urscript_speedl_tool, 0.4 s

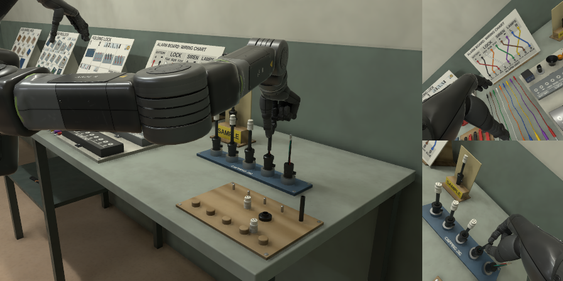R 141 274 878, -3 99 9, 51 -6 86, 0, tips 15 38 124, 16 57 126, 6 45 66, -10 41 59, -22 40 54. L -467 93 1321, 0 100 0, -74 0 -68, 96, tips 15 12 123, 21 -106 124, 4 -106 125, -13 -107 122, -28 -104 102. Base. Camera 1197, 0 32 95, 100 0 0

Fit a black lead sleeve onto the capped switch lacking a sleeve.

speedl(in_tool([-0.001, -0.001, 0.017, 0.00, 0.00, 0.00]), a=5) # right
rq_move(254) # right
set_thumb([0.000, 0.000, 0.000]) # right
set_index([0.000, 0.000, 0.000]) # right
set_middle([0.000, 0.000, 0.000]) # right
set_ring([0.000, 0.000, 0.000]) # right
set_little([0.000, 0.000, 0.000]) # right
speedl(in_tool([0.000, 0.001, -0.001, 0.00, 0.00, 0.00]), a=5) # left
rq_move(0) # left
set_thumb([0.000, 0.000, 0.000]) # left
set_index([0.000, 0.000, 0.000]) # left
set_middle([0.000, 0.000, 0.000]) # left
set_ring([0.000, 0.000, 0.000]) # left
set_little([0.000, 0.000, 0.000]) # left
set_base([0.000, 0.000, 0.000])
